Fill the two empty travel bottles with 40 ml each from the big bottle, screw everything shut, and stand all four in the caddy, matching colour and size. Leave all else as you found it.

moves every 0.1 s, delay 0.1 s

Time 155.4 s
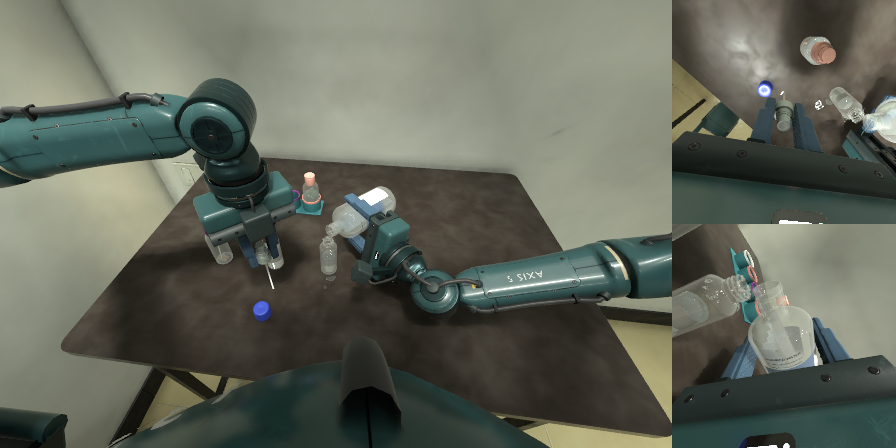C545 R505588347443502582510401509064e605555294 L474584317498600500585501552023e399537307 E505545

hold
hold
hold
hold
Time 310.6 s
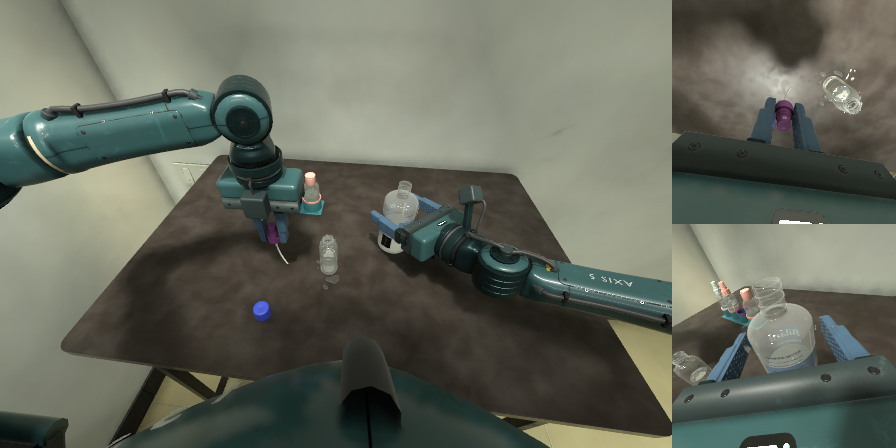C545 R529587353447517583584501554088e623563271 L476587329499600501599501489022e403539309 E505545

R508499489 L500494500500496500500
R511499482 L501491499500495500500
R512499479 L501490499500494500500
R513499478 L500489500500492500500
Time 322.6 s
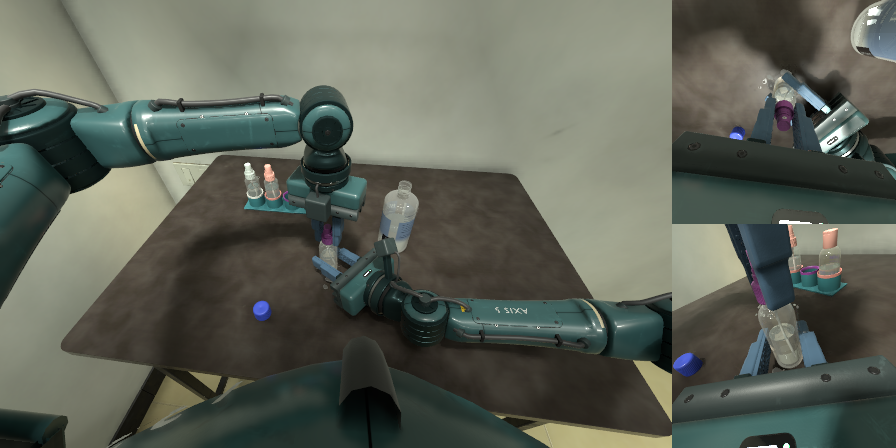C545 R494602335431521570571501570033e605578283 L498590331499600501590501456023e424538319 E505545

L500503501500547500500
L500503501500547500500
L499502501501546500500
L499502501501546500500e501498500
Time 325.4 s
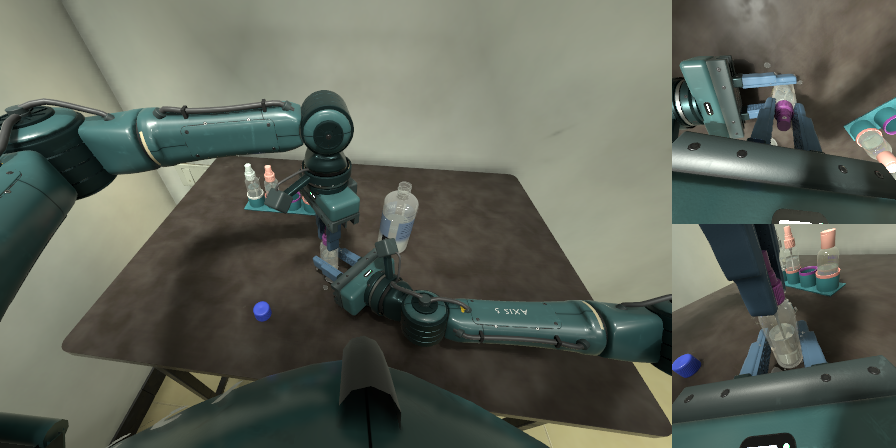C545 R495603335432521570572501570033e605578283 L498591333499600498451501587022e424540319 E505545

hold
hold
hold
hold
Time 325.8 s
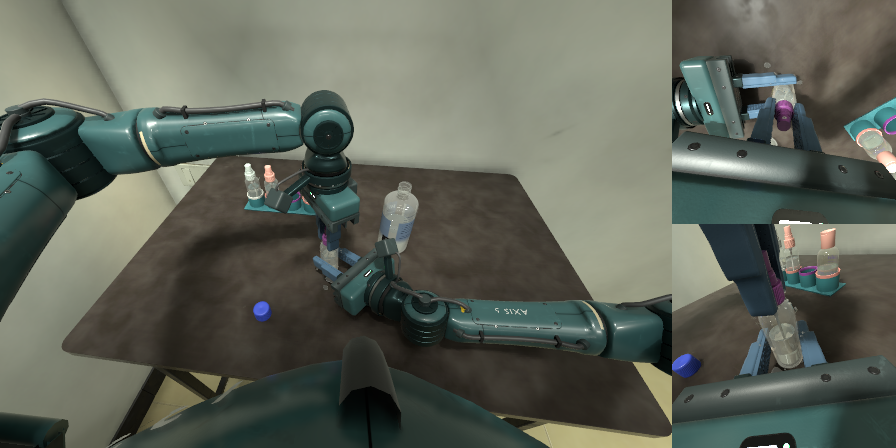C545 R495603335432521570572501570033e605578283 L498591333499600498451501587022e424540319 E505545

hold
hold
L500502501501500499514
L500502501501500499511
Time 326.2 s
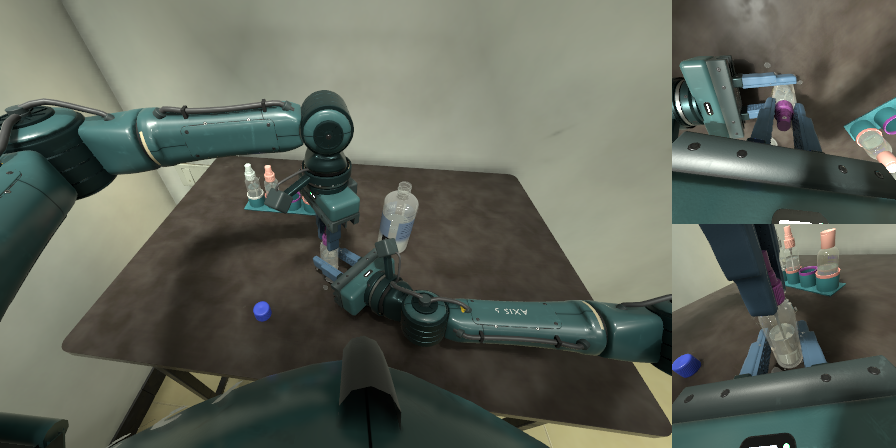C545 R495603335432521570572501570033e605578283 L498591333499600498451501587022e424540319 E505545

hold
hold
L500500500500496500500
L500500499500478500500
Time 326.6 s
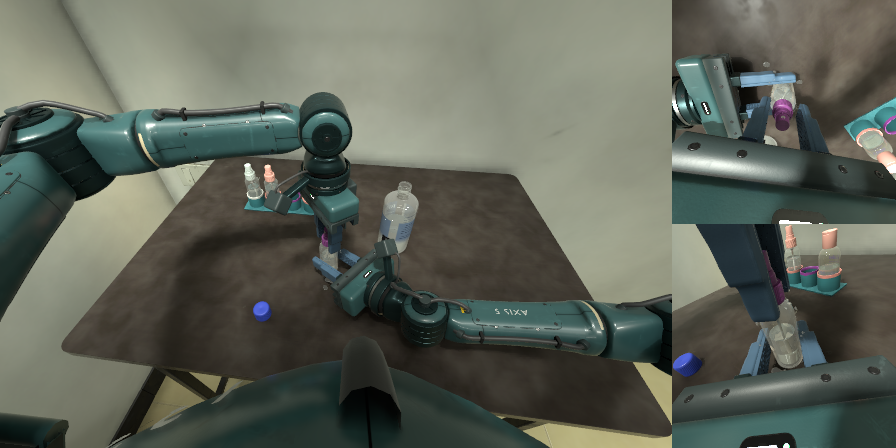C545 R494603335431521570571501570033e605578283 L498592334500600499451501587033e424540319 E505545

L500499498500459500500
L499499498500449500500e500498500
L499499500500447500500
L500500500500447500500
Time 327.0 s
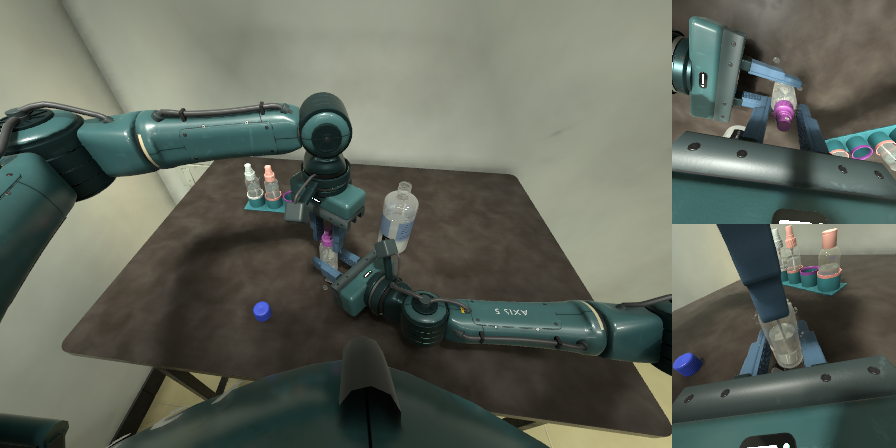C545 R494603335431521570571501570033e605578283 L497592333501600499416501554033e424540319 E505545

Re500500501 L500500500500447500500e500498500
L500500500500447500500
L500500501500447500500
L500500501500447500500e501497500
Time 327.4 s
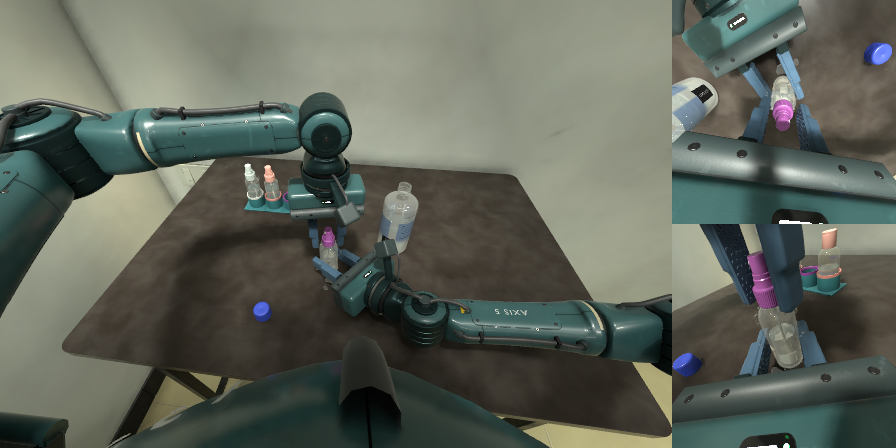C545 R494603335431521570571501570033e605578283 L496592333501600500402501481033e424540318 E505545

L500500501500447500500
L500500500500446500500
L499500500500446500500
L499500500500447500500
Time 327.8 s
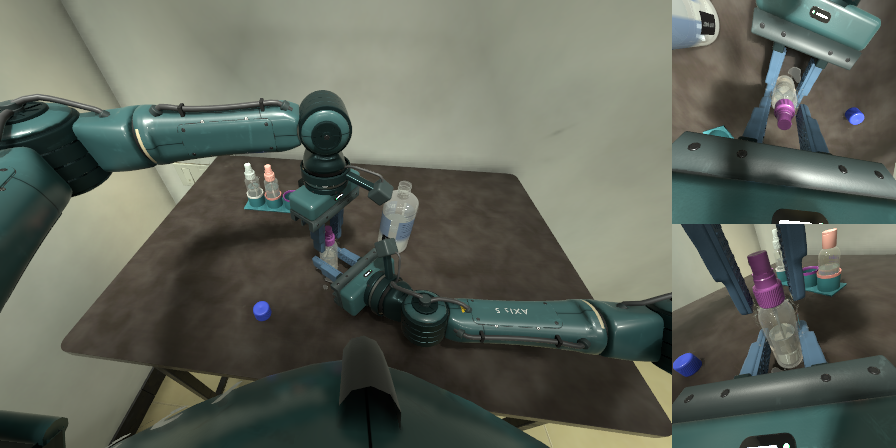C545 R494602335431521570571501570033e605578283 L496591332501600501443501418033e424539319 E505545

L500500500500447500500e500498500
L500500500500447500500
L500500500500447500500
L500500500500447500500e501497500
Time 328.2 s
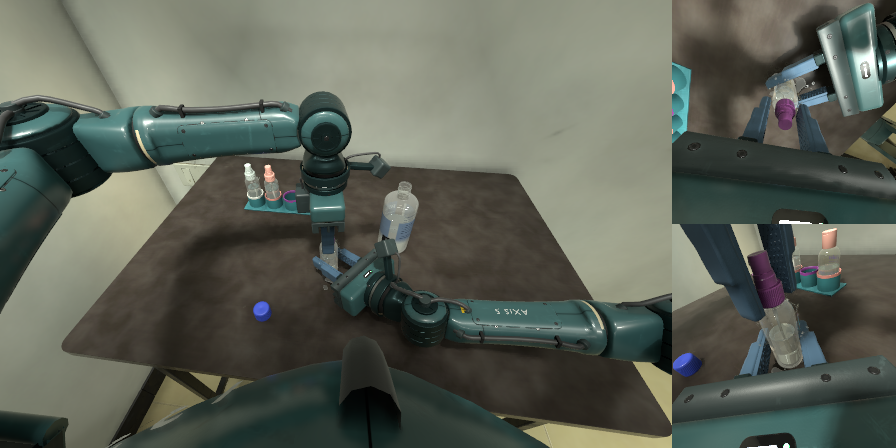C545 R494603335431521570571501570033e605578283 L497592331500600501516501401033e424539318 E505545

L500500501500447500500
L500500500500447500500
L500500500500447500500
L500500500500447500500e500499500
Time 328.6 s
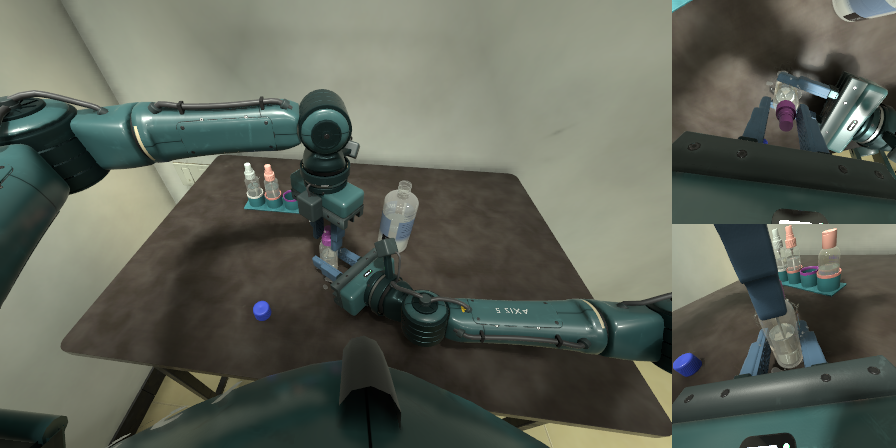C545 R494602335431521570571501570033e605578283 L498591331499600501580501440033e424538318 E505545

L500500500500446500500
L500500500500446500500
L500500500500447500500e500498500
L500500500500447499500
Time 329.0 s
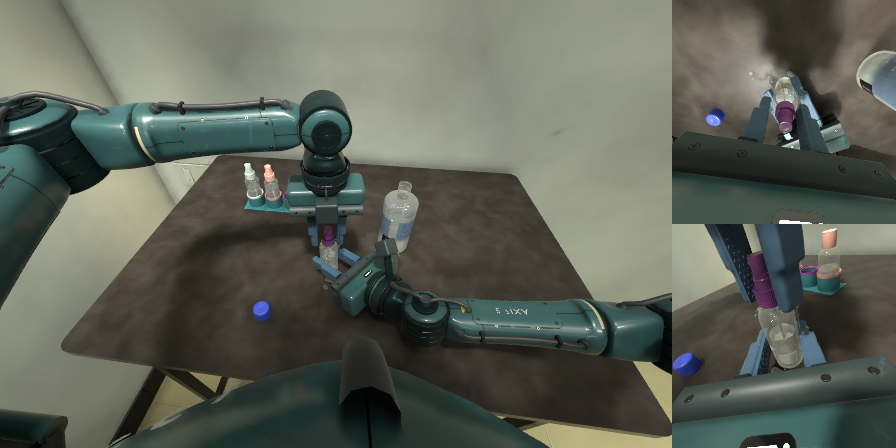C545 R494603335431521570571501570033e605578283 L499591331498600501599502513033e424538319 E505545

L500500500500447500500
L500501500500447500500e501497500
L501500500500450500467
L500499500500468500500
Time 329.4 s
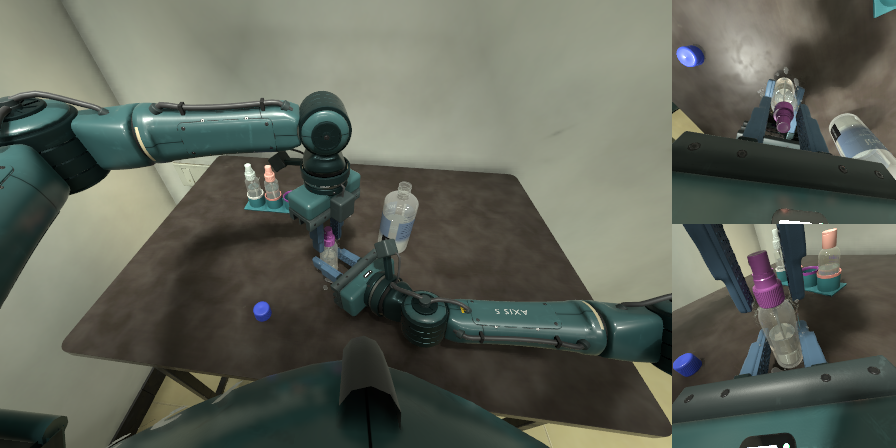C545 R494603335431521570571501570033e605578283 L499592332498600499563502578033e424537318 E505545

L500499500500488500500
hold
hold
hold
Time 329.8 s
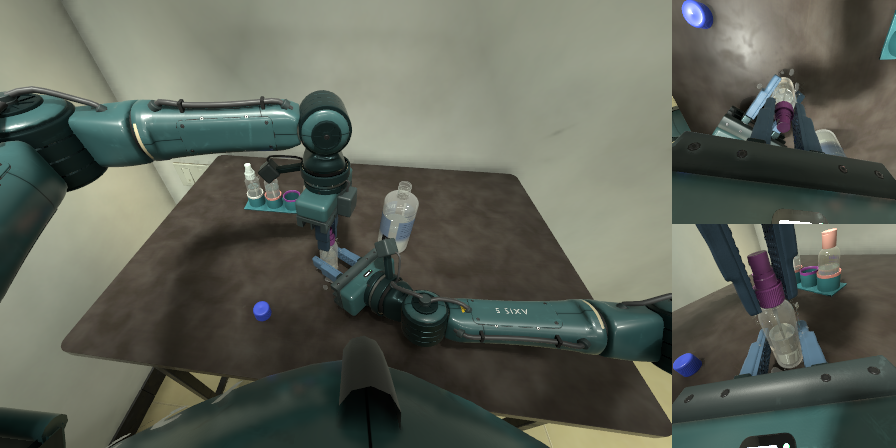C545 R494603335431521570571501570033e605578283 L499591333499600499538502592023e424537318 E505545

hold
hold
hold
hold
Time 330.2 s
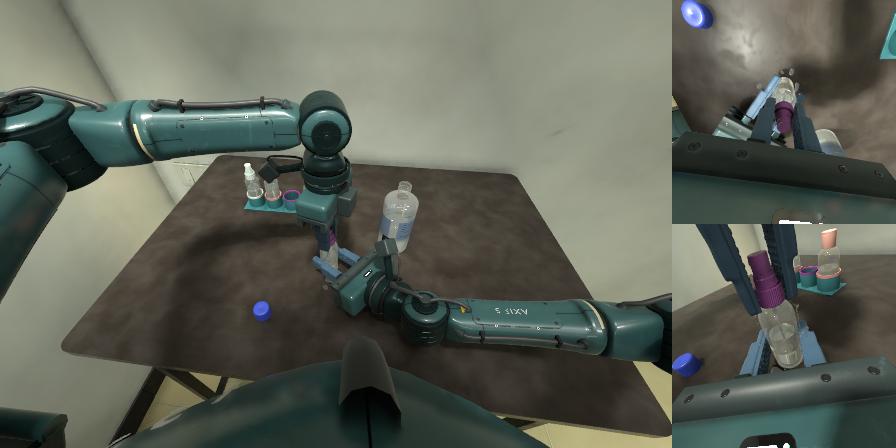C545 R494603335432521570572501570033e605578283 L499591333499600499539502592023e424537318 E505545

L500499500500515500500
L500499500500531500500
L500499500500539500500
L500500500500539500500e500500500
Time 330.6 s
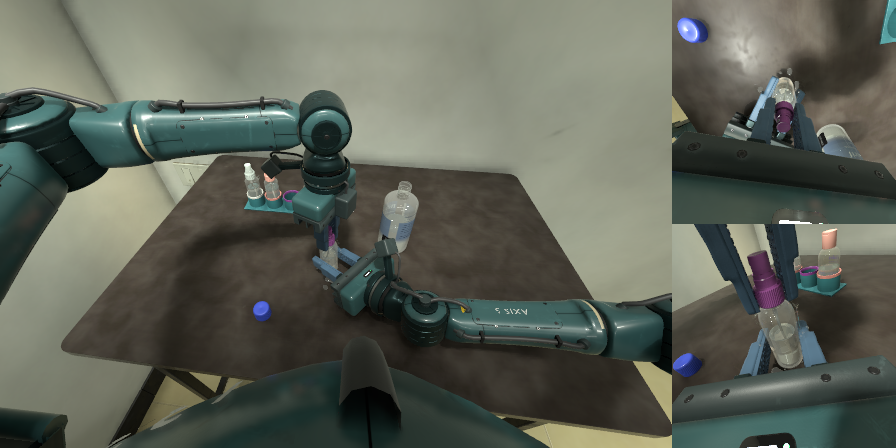C545 R494602335431521570571501570033e605578283 L499591332498600499557502582023e424537318 E505545

L500500500500539500500
L500500500500539500500
L500500501500539500500
L500500501500539500500e500500500
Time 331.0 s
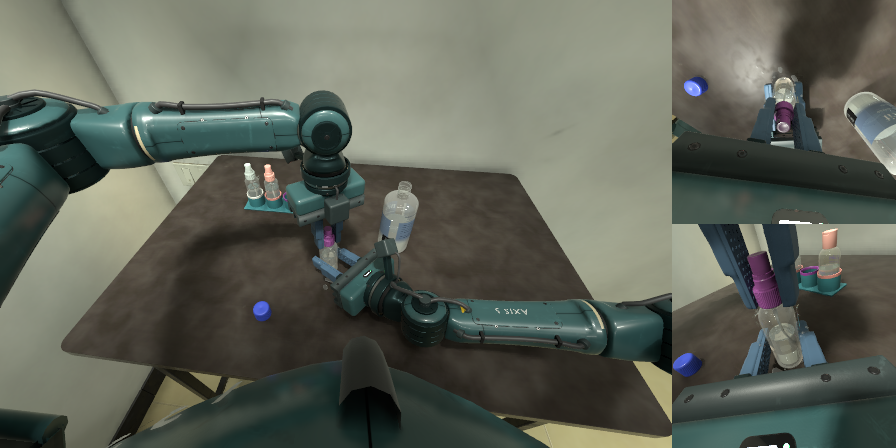C545 R494602335431521570571501570033e605578283 L499591332498600500592501539023e424538318 E505545

L500500500500539500500
L500500500500539500500
L500500500500539500500
L500500501500539500500e500499500
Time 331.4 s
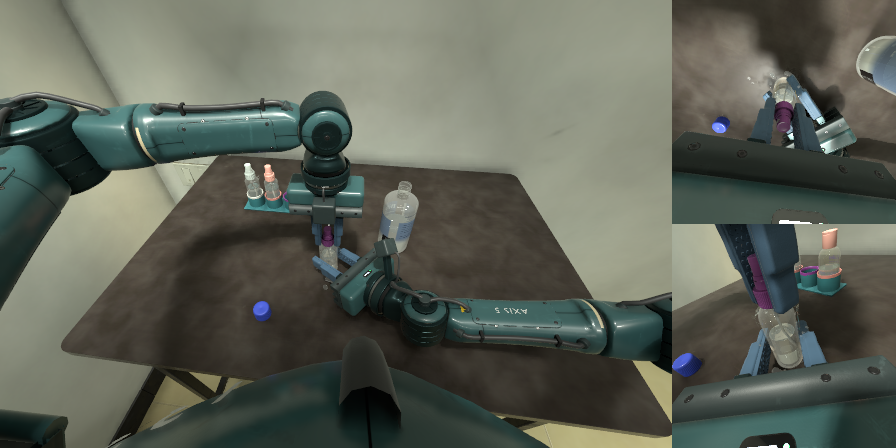C545 R494603335432521570571500570033e605578283 L499592331499600501599501483023e424538319 E505545

L499500500500540500500
L499500500500539500500
L499500500500539500500
L499500501500539500500
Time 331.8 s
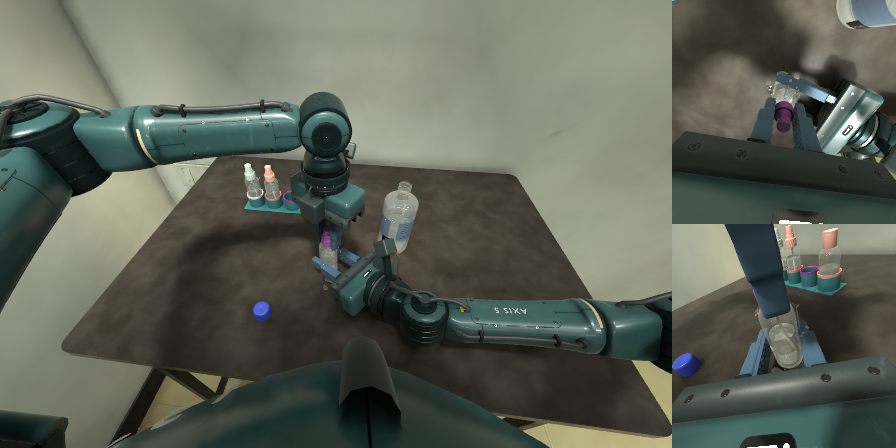C545 R494603335432521570571500570033e605578283 L498592331500600501574501433023e424539319 E505545

L499500501500539501500e500499500
L499500500500539501500
L499500500500539500500
L499499500500539500500
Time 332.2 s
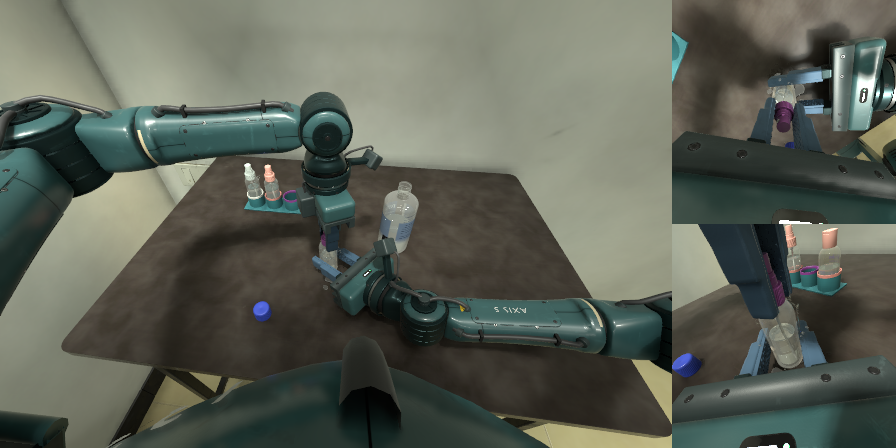C545 R494603335432521570571501570033e605578283 L497592331501600501527501404023e424539319 E505545

L499500501500539500500e501497500
R501500499 L499500500500539501500
L499500500501539500500
L498500501500539500500
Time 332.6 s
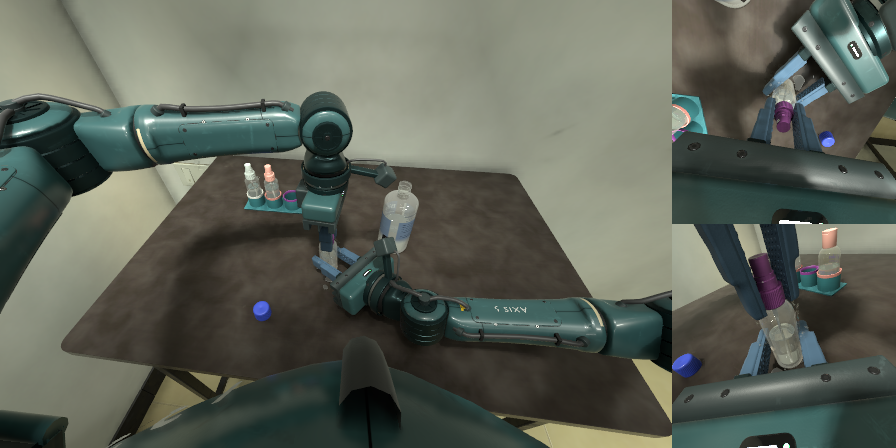C545 R494602335432521570572501570033e605578283 L497592331501600501471501404023e424538319 E505545

L498500501500539501500
L499500501500539501500
L499500501501539500500
L499500501501539500500e501497500
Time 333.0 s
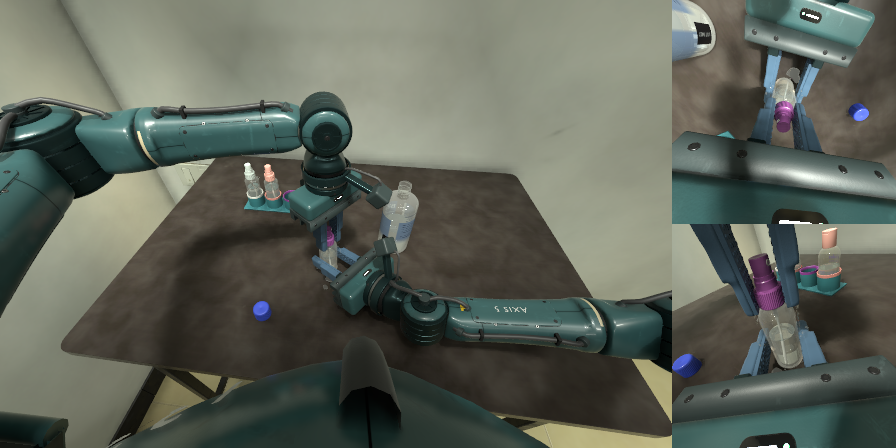C545 R494602335432521570572501570033e605578283 L497592332502600500424501435023e424539319 E505545

L499500501500539500500
L499500502500539501500
L499500502501539500500
L499500502501539500500
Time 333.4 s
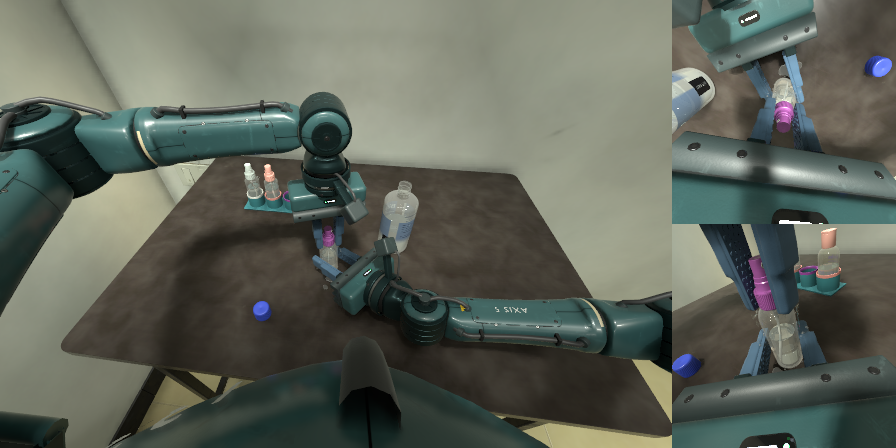C545 R494602335432521570572501570033e605578283 L497592333501600499401501486023e424539319 E505545

L500499501501539500500
L500499501501539500500e501496500
L500500501500539500500
L500500501500539500500
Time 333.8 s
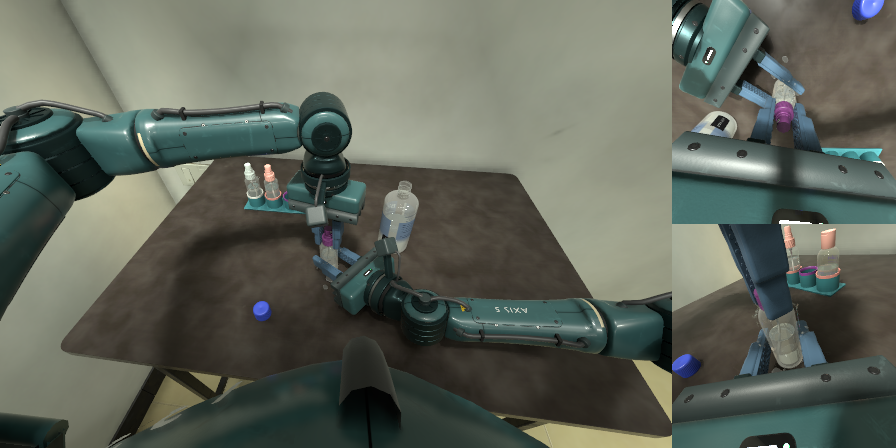C545 R494602335432521570572501570033e605578283 L497592333501600499409502541023e424540318 E505545

L500499500501539500500
L500499500501536500500
L500499500500523500500
L501499501500509500500
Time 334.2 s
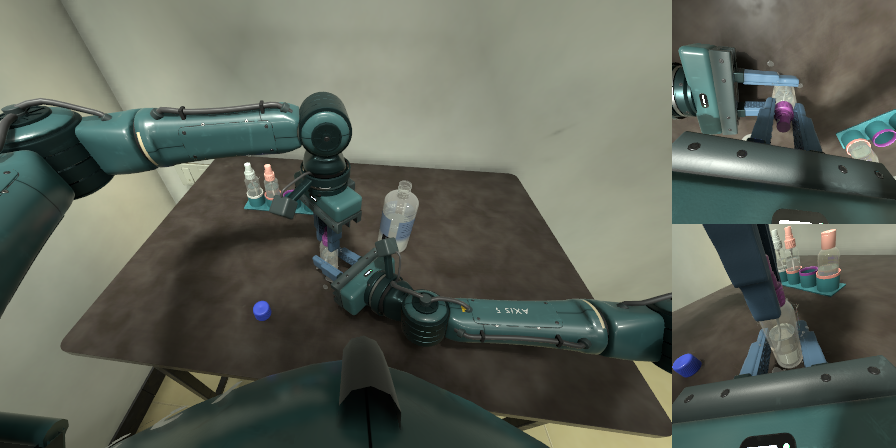C545 R495602335432521570572501570033e605578283 L498592333500600498444501583023e424540319 E505545

hold
L501499500
hold
hold
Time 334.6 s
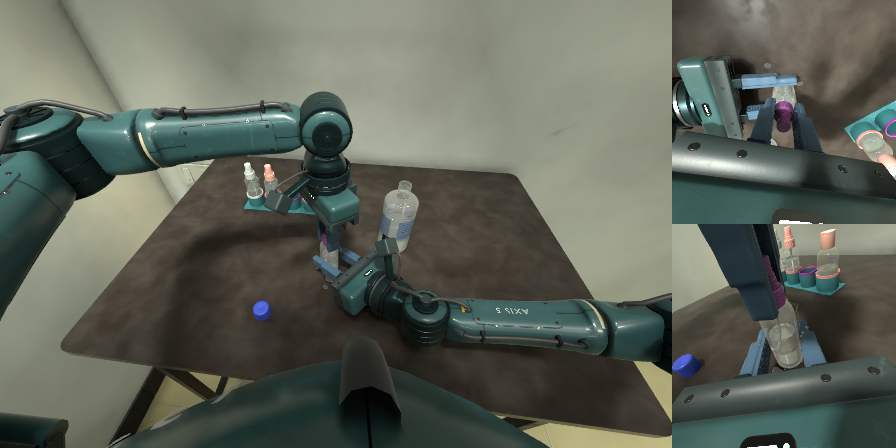C545 R495602335432521570572501569033e605578283 L498592333500600498450501587023e424540319 E505545

L500499500500501500515
L500499501500501500511
L500500500500500500500
hold
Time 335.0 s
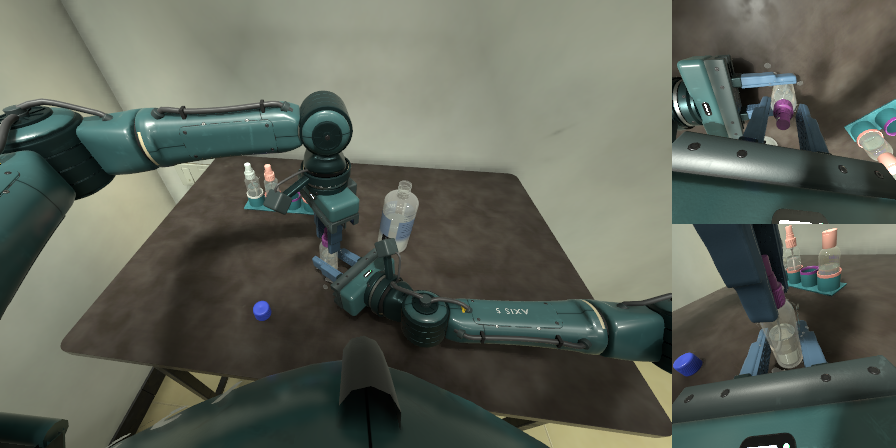C545 R494602334431521570571501570033e605578283 L498591333500600498451501587034e424540319 E505545

L500501500500490500500
L500501500500471500500
L500500500500456500500e500498500
L500500500500450500500
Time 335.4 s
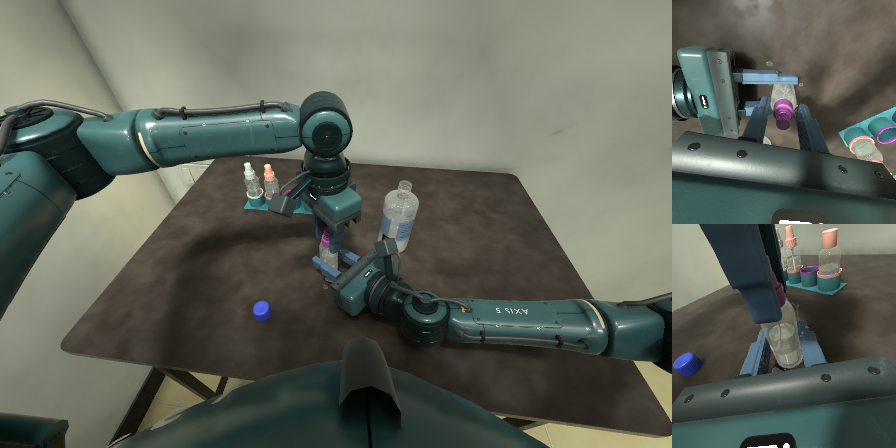C545 R494602335431521570571501570033e605578283 L498592333500600498436501577034e424540319 E505545

L499500501500449500500
L499501500500448500500e500499500
L500500500500448500500
L500500500500449500500
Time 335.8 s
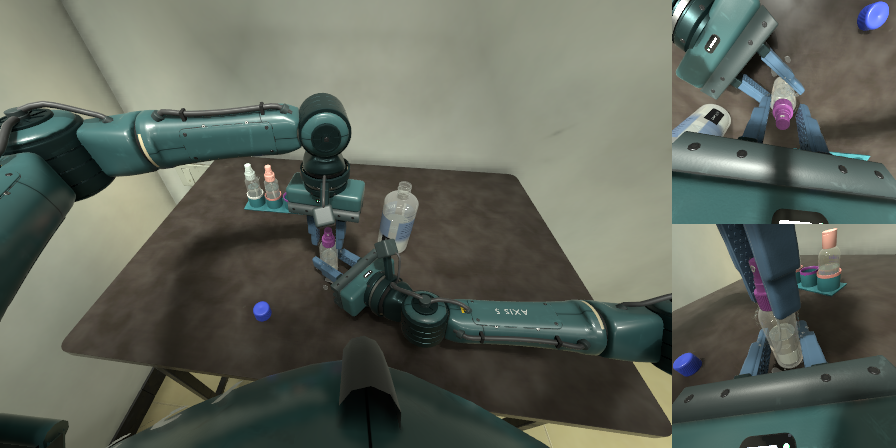C545 R494603335431521570571501570033e605578283 L497592333501600499401501514034e424540318 E505545

L500501500500449500500e501499500
L500501500500449500500
L500500500500449500500
L500500499500448500500e501499500
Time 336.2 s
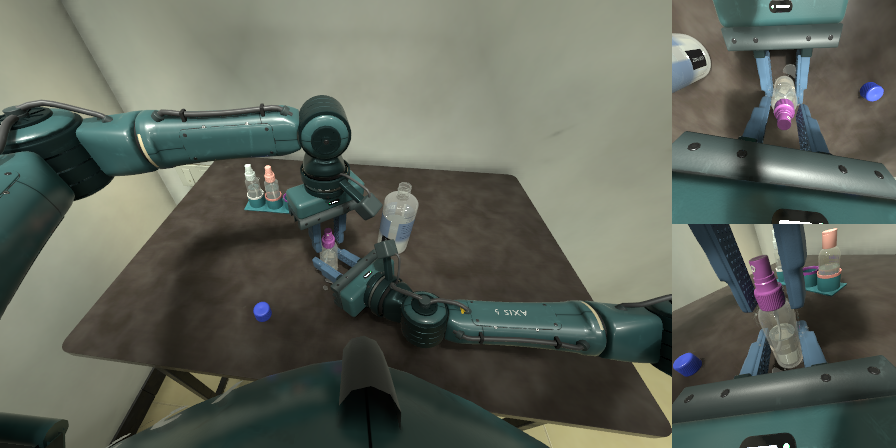C545 R494603335431521570571501570033e605578283 L496593332502600500417502444034e424540318 E505545

L500500499500448500500
L500500500500449500500
L500500501500449500500e501497500
L500500500499449500500
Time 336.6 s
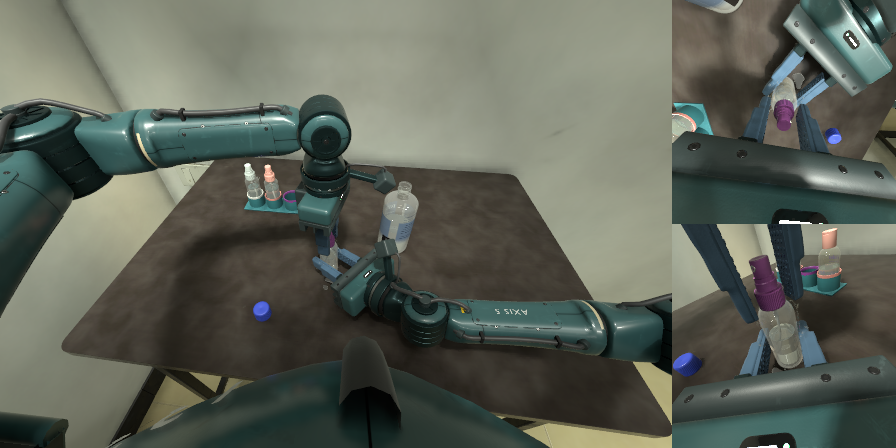C545 R494603335431521570571501570033e605578283 L497592331501600501477502403034e424540318 E505545

L501499500499458500467
L500499500500477500500
L500500500
hold
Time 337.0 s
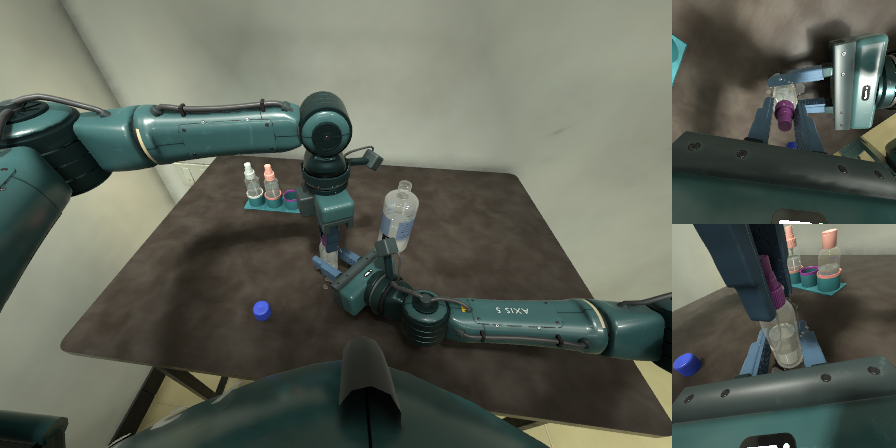C545 R494602335432521570571501570033e605578283 L497592331501600501533501405023e424538319 E505545

L500500501500500500500
hold
hold
hold
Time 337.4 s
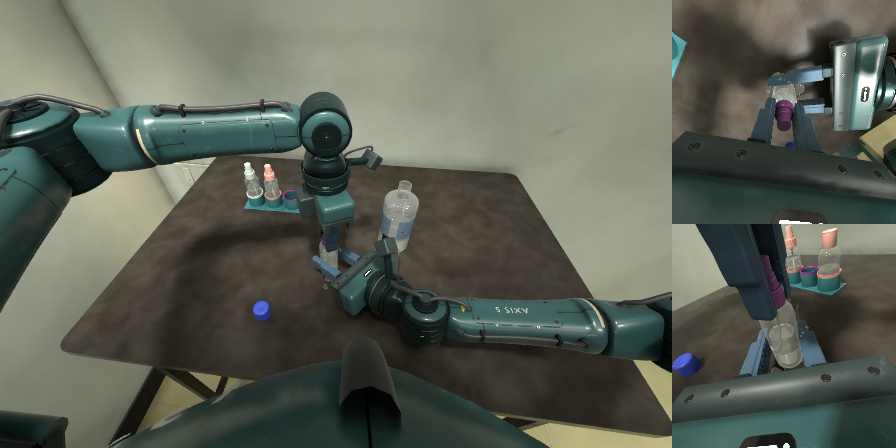C545 R494602335431521570571501570033e605578283 L497592331500600501533501406022e424538319 E505545

L500500500500511500500
L500501500500523500500
L499500500500530500500
L499500500500531500500
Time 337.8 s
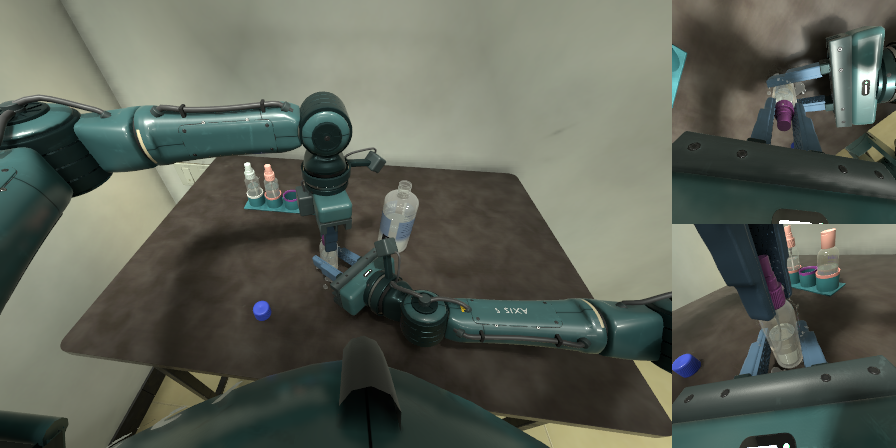C545 R494602335432521571572501569033e605578283 L497592331501600501519501402022e424539319 E505545

L499500500500530500500e500499500
L500500500500530500500
L500500500500531500500
L500500500501531500500
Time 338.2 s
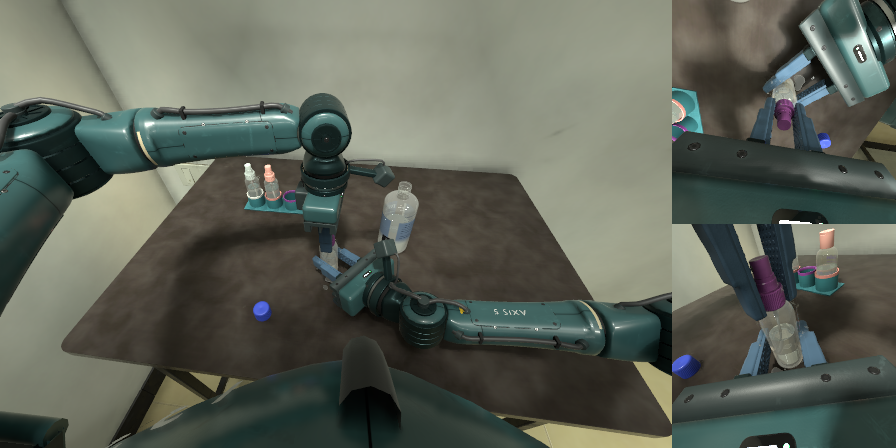C545 R495603335433521571573501568033e605578283 L497592331501600500478501402023e424539318 E505545

L500500500501531500500
L500500500500529500500
L500500500500519500500
L500500500
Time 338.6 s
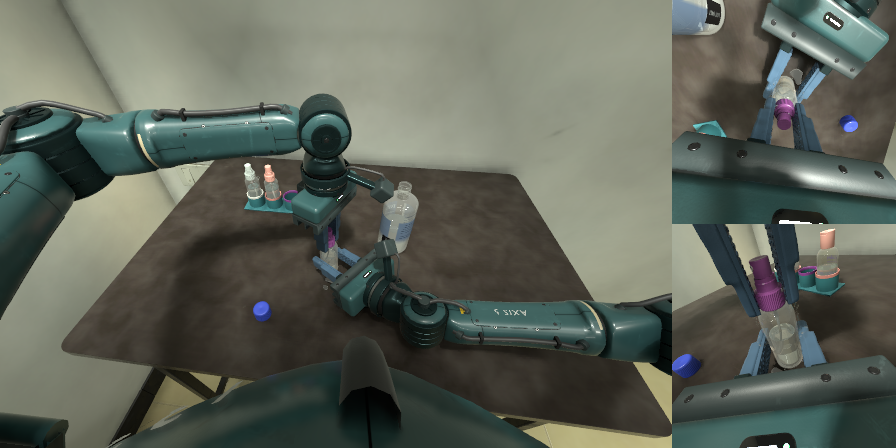C545 R495603335433521571573501569033e605579283 L496592332501600500441501419023e424540319 E505545

hold
hold
R499500500500498500523
hold
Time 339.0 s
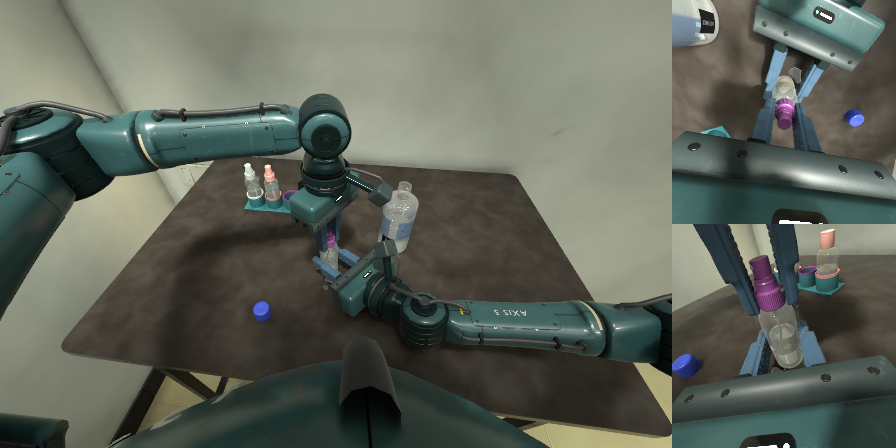C545 R494603335433521571572501569033e605579283 L496592332501600501436501423023e424540318 E505545

hold
hold
hold
hold
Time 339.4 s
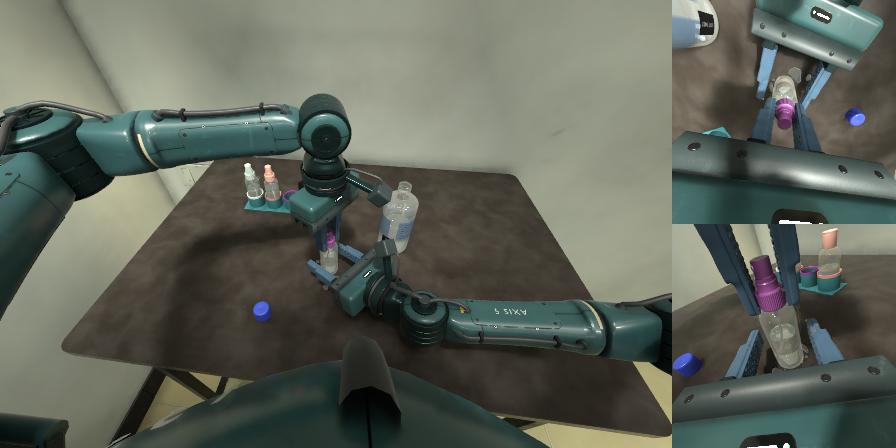C545 R494603335431521570571501570056e605578283 L496592332501600501435501424022e424540318 E505545

hold
hold
L498496501e498494499
L497492503
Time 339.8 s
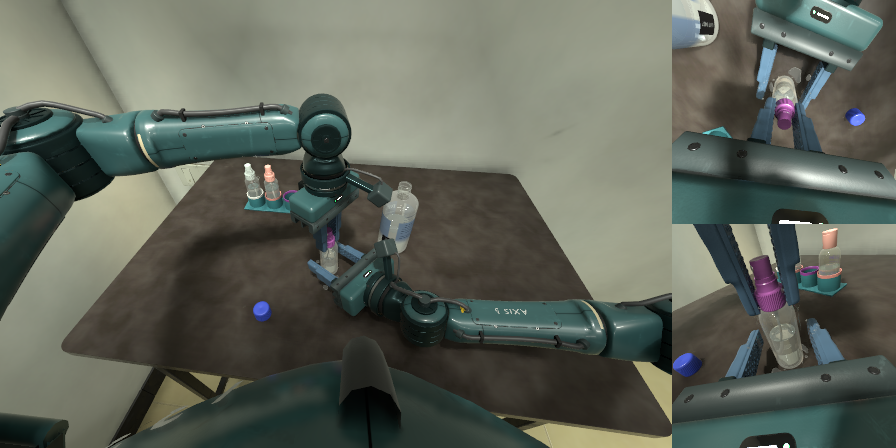C545 R494603335431521570571501570056e605578283 L496592332502600501435501424022e424540318 E505545

L495488505
L493487507
L491486509500495500500
L490486510500490500500
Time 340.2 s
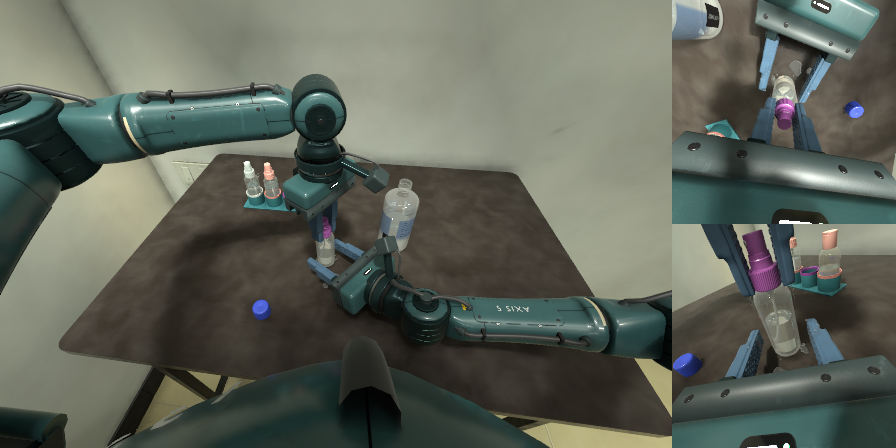C546 R492600330430521569570501571056e604576280 L492586329502600501436502423022e420535312 E505545

L487486512500486500500
L485487513500484500500
L483488516500483500500
L482489518500483500500
